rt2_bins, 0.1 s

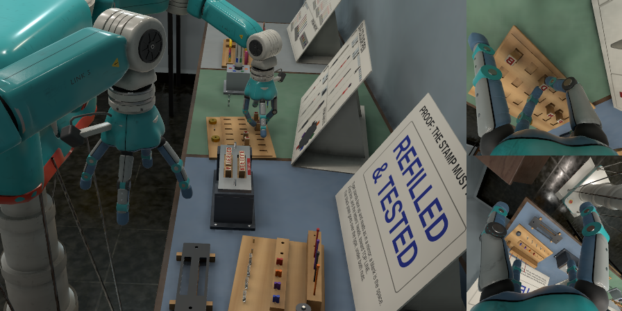R 340 -319 251, 0 0 -100, 0 100 0, 126, tips 0 -73 123, 72 0 123, 0 72 123, -72 0 123. L 496 372 35, 0 0 -100, 99 17 0, 11, tips 0 12 124, 93 0 111, 0 -12 124, -95 0 110. Base. Camera 516 -965 678, -5 87 -49, 100 9 5

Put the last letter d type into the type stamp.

0 128 128 128 128 128 128 0 128 128 128 128 128 128 128 128 128 128 128 128 128 128 128 128 128 128 255 128 130 128 128 128 128 128 128 128 128 128 128 128 128 128
